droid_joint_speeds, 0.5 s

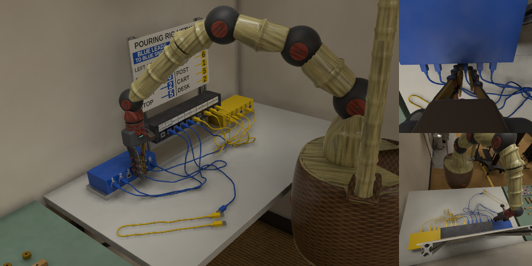R joints -9 47 18 69 1 47 24, 731 116 61, -1 0 -100, -26 -97 0, 14. Torso joints 252. Base. Camera -66 1212 864, 40 -80 -44, -90 -42 -6

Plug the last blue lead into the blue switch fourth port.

[-0.02, -0.05, 0.02, 0.06, 0.01, 0.00, 0.01, 0.94, 0.000, 0.000, 0.000, 0.000]
